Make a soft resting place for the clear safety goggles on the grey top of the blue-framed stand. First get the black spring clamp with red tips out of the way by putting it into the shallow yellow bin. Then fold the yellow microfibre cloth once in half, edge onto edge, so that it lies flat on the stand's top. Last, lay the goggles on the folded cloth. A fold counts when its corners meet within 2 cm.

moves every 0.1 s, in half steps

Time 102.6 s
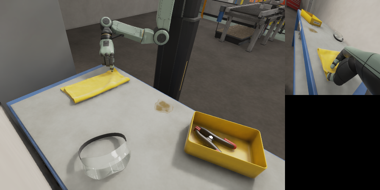C539 R460622463509598483503483402011t519535648i521577650m508552587r487549579e534584504

Ri500501500m500500503
R500498500t501499500
R499488502t500497501i499503500
R499474504t500498501i500502500
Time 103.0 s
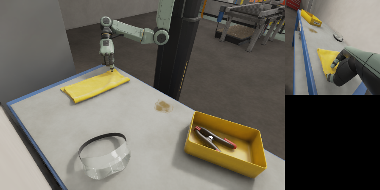C539 R460621463509598483503483402012t519534648i521578650m508552590r487549579e533584504

R499468508498502499500t500495500i499505500
R499466513t500494500i499506500
R498462516500500500500
R496458516t501500500i500500499
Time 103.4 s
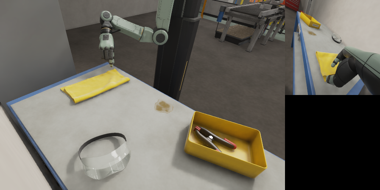C539 R460613465509598483502482402022t519528649i520585650m508552590r487549579e532583504

R484472498501514498500t500499500i500501500
R469492473503530497500t500495500i500505500
R456500453503544497500t500493500i500507500
R445500443503554497500t500495500
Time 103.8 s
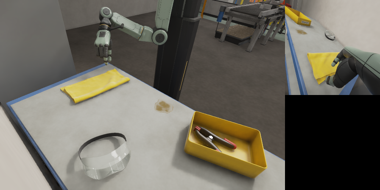C539 R453609461507598483482484403028t519524649i520589650m508552590r487549579e532583503

R440500439503558497500
R440500439504560500500
R440500439504560500500
R440500439503558499500
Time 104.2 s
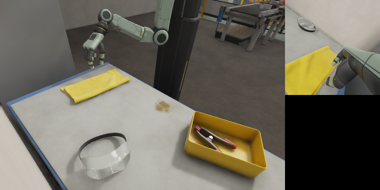C539 R440609447504599485441490420031t519522649i520591650m508552590r487549579e531583503

R442500439501558498500
R444500440500556500500
R445500443500554500500
R443500442501554498500
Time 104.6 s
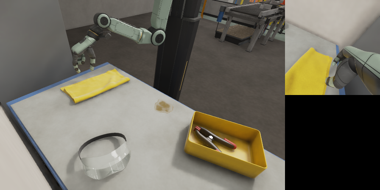C539 R427609434500599485413493451031t519522649i520591650m508552590r487549579e524583498

R443500442499556497500
R445500443499556497500
R450500447501556496500
R457502456501558496500
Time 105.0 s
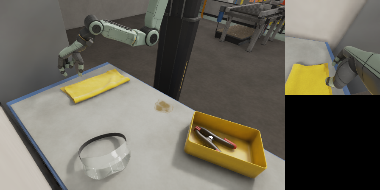C539 R415610422498599486400497491031t519522649i520591650m508552590r487549579e512580487

R463504462501550498500
R468512466500526500500
R474514473
R488508487
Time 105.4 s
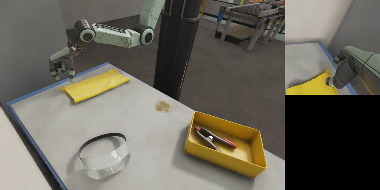C539 R408611416496599487401498515031t519522649i520591650m508552590r487549579e504575478

hold
R502500501
hold
R500508500
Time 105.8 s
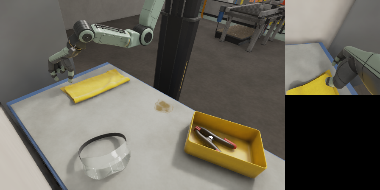C539 R408612415496599486401498514031t519522649i520591650m508552590r487549579e504575477

R500524500
R500538500
R502542501
R502536501
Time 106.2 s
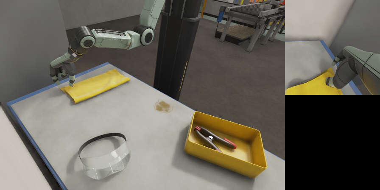C539 R408619415496599487401498514031t519522649i520591650m508552590r487549579e505576478

R500526500
R499518502500498500500
R499514502
R502512501t500504500i499498500
